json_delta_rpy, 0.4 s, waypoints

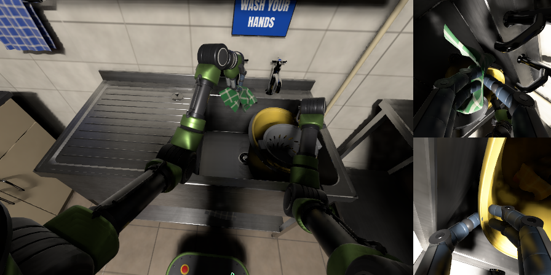R 765 -404 879, 40 -1 -91, -47 86 -22, 8, tips 0 -8 145, 12 18 146, -12 16 146. L 761 -74 1064, 28 -29 -92, 71 -58 40, 0, tips 0 10 147, 12 -7 148, -12 -7 148. Camera 111 5 1513, 62 5 -78, 9 -100 0

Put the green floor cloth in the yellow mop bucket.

{"right": {"position": {"x": -0.2, "y": -0.4, "z": 0.0}, "rotation": {"roll": -0.3, "pitch": -0.1, "yaw": 0.0}, "grip": 0.00, "thumb": {"thumb_x": 0.0, "thumb_y": 13.1, "thumb_z": -6.2}, "index": {"index_x": 0.0, "index_y": -10.9, "index_z": -3.4}, "middle": {"middle_x": 0.0, "middle_y": -9.2, "middle_z": -2.8}}, "left": {"position": {"x": 6.3, "y": -178.7, "z": -19.3}, "rotation": {"roll": -2.9, "pitch": -0.5, "yaw": -7.0}, "thumb": {"thumb_x": 0.0, "thumb_y": -29.9, "thumb_z": -17.5}, "index": {"index_x": 0.0, "index_y": 24.2, "index_z": -12.8}, "middle": {"middle_x": 0.0, "middle_y": 24.2, "middle_z": -13.4}}}
